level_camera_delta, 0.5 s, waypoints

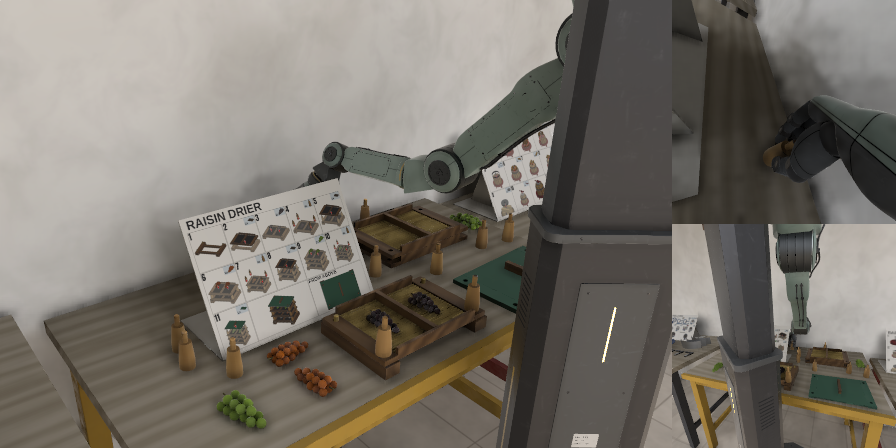R -109 734 1531, 0 100 0, -100 0 0, 20, tips 19 36 148, 31 75 150, 8 74 149, -13 49 74. Base. Camera 782, 0 41 91, 100 -1 0

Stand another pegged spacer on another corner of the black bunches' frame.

R500476499500501500485t501511497i499493498m500494498r500501494 B500500500
